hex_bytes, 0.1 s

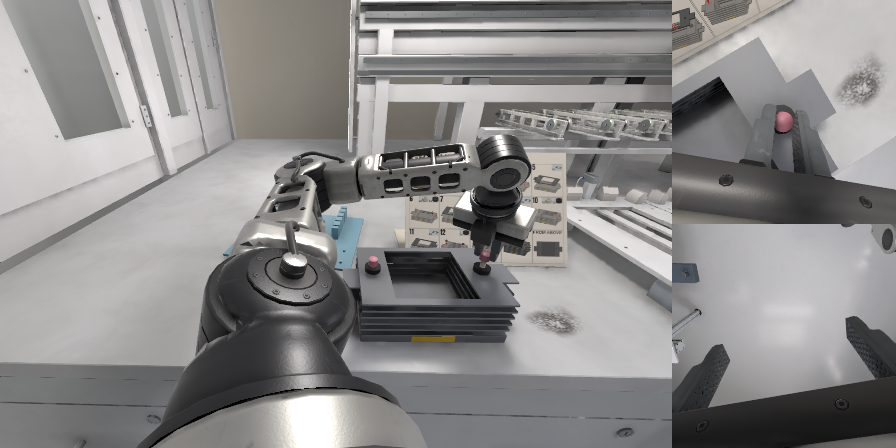R 244 237 -603, 0 100 0, -23 0 97, 110. L 289 289 435, 30 90 31, 72 0 -70, 17. Base. Head 77 28. Camera 1260, 0 47 88, 100 0 0

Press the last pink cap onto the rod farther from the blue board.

8008008008008008000007EF7FD823800800800FFF800800800800800
